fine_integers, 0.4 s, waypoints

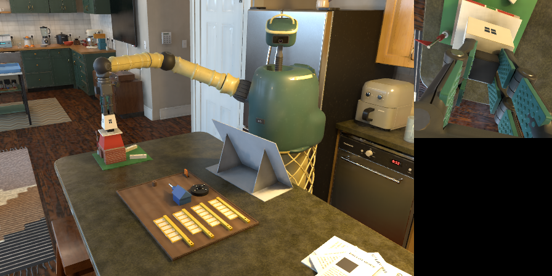R 885 -496 282, 0 0 -100, 27 96 0, 26. Base. Camera 1785 1093 797, -67 -65 -36, -69 72 0
88483,-49560,28163,-4313,-31073,-32,2553,0,0,0

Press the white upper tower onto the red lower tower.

88543,-49536,27815,-4449,-31050,-46,0,-4,0,-2
